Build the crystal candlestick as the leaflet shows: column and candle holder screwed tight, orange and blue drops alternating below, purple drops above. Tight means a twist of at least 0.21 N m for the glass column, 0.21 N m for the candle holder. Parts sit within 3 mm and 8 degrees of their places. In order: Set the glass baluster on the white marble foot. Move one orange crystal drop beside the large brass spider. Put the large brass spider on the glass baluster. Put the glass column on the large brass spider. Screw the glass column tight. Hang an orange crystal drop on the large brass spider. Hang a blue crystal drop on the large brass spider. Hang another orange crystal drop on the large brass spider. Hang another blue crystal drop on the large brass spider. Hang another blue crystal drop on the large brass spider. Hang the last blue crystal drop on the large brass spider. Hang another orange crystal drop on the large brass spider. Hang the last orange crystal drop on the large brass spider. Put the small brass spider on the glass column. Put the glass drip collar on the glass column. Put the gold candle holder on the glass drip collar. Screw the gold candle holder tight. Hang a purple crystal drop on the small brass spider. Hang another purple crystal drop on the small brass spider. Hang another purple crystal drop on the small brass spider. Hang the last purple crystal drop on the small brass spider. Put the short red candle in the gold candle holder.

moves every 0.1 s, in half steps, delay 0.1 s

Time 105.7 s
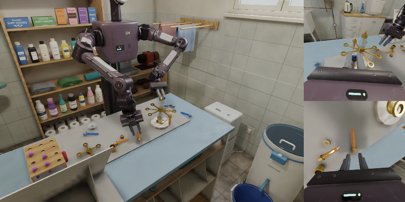C530 R482661442522597504596477517025e412563484 L519642503523534409403499475014e556580609

L499516504500500500515e496516501
L498506502500500500511e497512507
L499502504e498504502
hold
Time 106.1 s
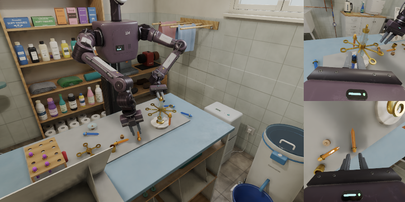C530 R482661442522597505596477517025e412563484 L519645503523533409403499475014e555583609

hold
hold
hold
hold
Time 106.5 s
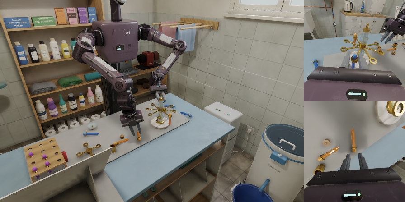C530 R482661442522597505596478517025e413563484 L519646503524534409403499475025e555583609

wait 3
L498498500
hold
L498498502
hold
